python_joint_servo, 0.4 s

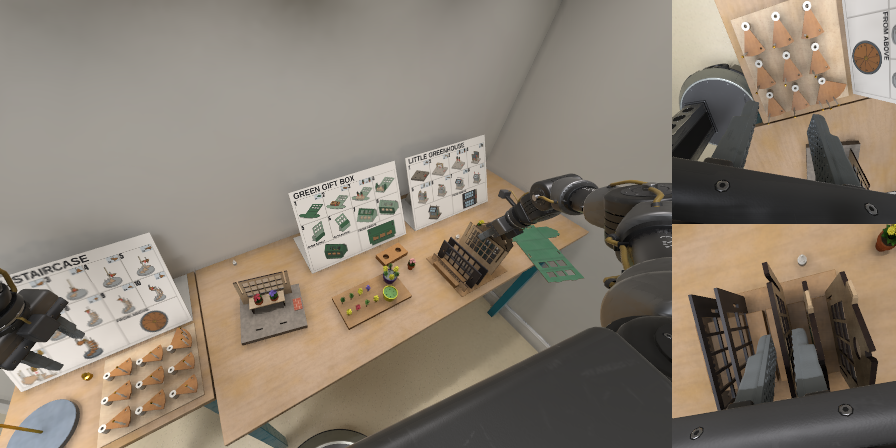R joints 66 67 -101 47 -37 24 -104, 507 -711 137, 37 8 -93, 12 -99 -4, 16. L joints 106 54 -115 114 -75 3 35, 461 382 295, 0 0 -100, 92 -38 0, 44. Torso joints 902. Base. Head -20 46. Camera 126 -28 799, 66 -24 -72, -35 -94 0
right.servo_j([1.152, 1.163, -1.763, 0.820, -0.646, 0.411, -1.814])
right.gripper.move(0.016)
left.servo_j([1.842, 0.948, -2.014, 1.983, -1.304, 0.058, 0.617])
left.gripper.move(0.044)
torso.move(0.902)
base.move(0.000, 0.000, 0.000)
head.move(-0.355, 0.797)

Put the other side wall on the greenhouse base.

right.servo_j([1.132, 1.152, -1.760, 0.804, -0.627, 0.418, -1.810])
left.servo_j([1.842, 0.949, -2.014, 1.984, -1.304, 0.058, 0.618])
